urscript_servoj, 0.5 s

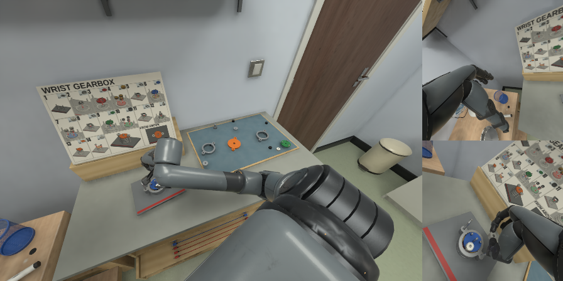R joints 16 32 -39 127 11 -83 40, 506 -79 100, 6 1 -100, 96 26 6, 4, tips 17 31 107, 25 58 109, 6 45 64, -13 42 57. L joints 89 87 -48 111 -96 103 -115, 480 219 432, 0 0 -100, -92 -40 0, 96, tips 17 13 122, 29 -106 123, 6 -107 125, -18 -107 121. Torso joints 723. Base. Head -38 45. Camera 114 -49 601, 55 -44 -71, -62 -78 0
servoj([0.2807, 0.5594, -0.6822, 2.2208, 0.1907, -1.4480, 0.6996]) # right
rq_move(244) # right
set_thumb([0.017, 0.031, 0.107]) # right
set_index([0.025, 0.058, 0.109]) # right
set_middle([0.006, 0.045, 0.064]) # right
set_ring([-0.013, 0.042, 0.057]) # right
servoj([1.5616, 1.5203, -0.8340, 1.9414, -1.6841, 1.7945, -2.0064]) # left
rq_move(0) # left
set_thumb([0.017, 0.013, 0.122]) # left
set_index([0.029, -0.106, 0.123]) # left
set_middle([0.006, -0.107, 0.125]) # left
set_ring([-0.018, -0.107, 0.121]) # left
set_torso([0.723])
set_base([0.000, 0.000, 0.0000])
set_head([-0.6709, 0.7859])

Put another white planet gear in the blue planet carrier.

servoj([0.2474, 0.5709, -0.7266, 2.1627, 0.1586, -1.3447, 0.6989]) # right
rq_move(255) # right
set_thumb([0.019, 0.041, 0.103]) # right
set_index([0.024, 0.050, 0.104]) # right
servoj([1.5596, 1.5218, -0.8340, 1.9436, -1.6837, 1.7923, -2.0050]) # left
set_torso([0.724])
set_base([0.000, 0.000, -0.0003])
